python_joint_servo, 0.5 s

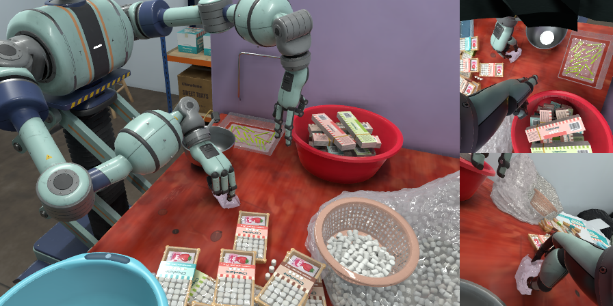R joints 58 30 -70 114 15 -112 94, 549 -140 20, 16 -9 -98, 83 -53 19, 11, tips 15 22 124, 21 61 125, 6 35 74, -10 32 70. L joints 102 -2 -96 40 91 -91 -87, 691 62 185, 49 56 -67, 37 56 74, 0, tips 55 -103 75, 27 -144 97, 5 -41 64, -18 -145 97. Torso joints 229. Camera 816 -736 575, -32 77 -55, 92 39 0
right.servo_j([1.008, 0.519, -1.230, 1.986, 0.264, -1.949, 1.635])
right.gripper.move(0.011)
right.move_thumb(0.015, 0.022, 0.124)
right.move_index(0.021, 0.061, 0.125)
right.move_middle(0.006, 0.035, 0.074)
right.move_ring(-0.010, 0.032, 0.070)
left.servo_j([1.781, -0.029, -1.682, 0.698, 1.593, -1.593, -1.513])
left.gripper.move(0.000)
left.move_thumb(0.055, -0.103, 0.075)
left.move_index(0.027, -0.144, 0.097)
left.move_middle(0.005, -0.041, 0.064)
left.move_ring(-0.018, -0.145, 0.097)
torso.move(0.229)

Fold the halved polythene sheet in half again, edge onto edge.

right.servo_j([1.007, 0.516, -1.268, 2.001, 0.196, -1.963, 1.652])
right.gripper.move(0.012)
right.move_thumb(0.014, 0.020, 0.125)
right.move_middle(0.006, 0.034, 0.075)
right.move_ring(-0.010, 0.032, 0.069)
left.servo_j([1.781, -0.031, -1.682, 0.694, 1.593, -1.593, -1.515])
left.move_index(0.027, -0.143, 0.097)
left.move_ring(-0.018, -0.144, 0.097)
